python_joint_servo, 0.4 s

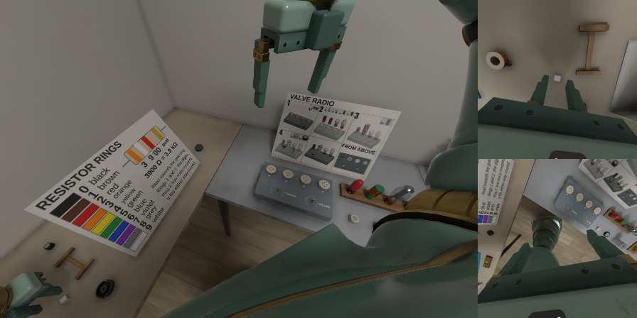R joints 130 54 -88 118 -106 135 -161, 342 -230 462, 0 0 -100, 0 -100 0, 110. L joints 58 86 -91 119 77 -67 93, 314 430 57, 10 6 -99, 52 -86 0, 34. Torso joints 375. Base. Camera 124 -32 607, 58 -26 -77, -41 -91 0
right.servo_j([2.277, 0.938, -1.538, 2.057, -1.859, 2.351, -2.808])
right.gripper.move(0.110)
left.servo_j([1.007, 1.504, -1.587, 2.086, 1.346, -1.163, 1.630])
left.gripper.move(0.034)
torso.move(0.375)
base.move(0.000, 0.000, 0.000)

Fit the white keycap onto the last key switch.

left.servo_j([0.997, 1.495, -1.592, 2.074, 1.326, -1.138, 1.623])
